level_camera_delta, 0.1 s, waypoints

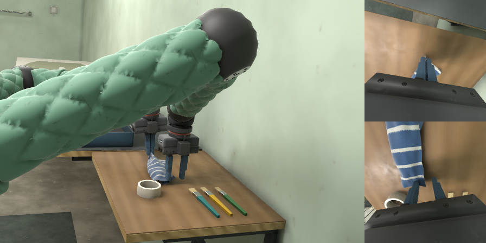R 27 449 1143, 0 100 0, 91 0 42, 33. L -62 449 1338, 10 99 3, 94 -10 31, 2. Camera 476, 3 24 97, 99 -11 0

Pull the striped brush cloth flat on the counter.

R500505500500500500497 L500499500500502500501
